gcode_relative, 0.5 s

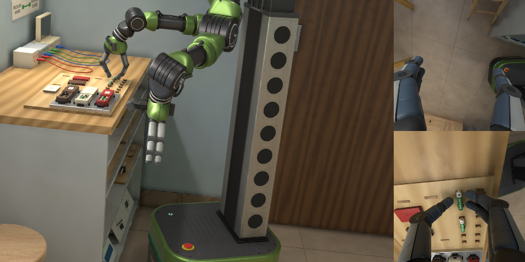R 404 -237 837, 0 0 -100, -94 34 0, 22, tips 0 -20 145, 12 19 147, -12 19 147. L 440 592 846, 10 7 -99, -16 -98 -9, 126, tips 0 75 145, 12 -74 147, -12 -74 147. Base. Camera 795 1990 1413, -30 -89 -33, -95 29 10

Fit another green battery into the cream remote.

T1 G91 G1 X-0.2 Y0.0 Z-2.2 A0.0 B0.0 C0.0 S12.7
T1 M100 (thumb) 0.0 4.1 0.0
T1 M100 (index) 0.0 -6.1 0.0
T1 M100 (middle) 0.0 -5.3 0.0
